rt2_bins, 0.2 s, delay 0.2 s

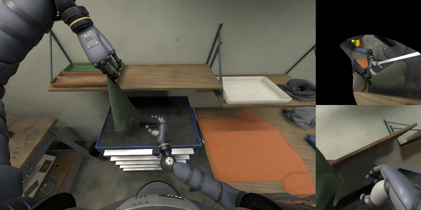R 447 40 1137, 67 70 -25, 73 -56 39, 47, tips 15 16 125, 21 78 125, 4 78 125, -13 78 122, -27 80 110. L 472 174 1432, 36 -13 -92, 83 49 26, 0, tips 11 -42 125, 20 -50 125, 5 -52 126, -13 -47 122, -27 -49 109. Base. Head 0 49. Camera 128 0 1645, 66 0 -75, 0 -100 0

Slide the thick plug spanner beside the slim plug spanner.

0 129 130 129 140 137 135 132 128 128 128 128 128 128 128 128 128 128 128 128 128 128 128 128 128 128 128 128 128 255 128 128 128 128 128 128 128 128 128 128 128 128 128 128 128 128 128 128 128 128
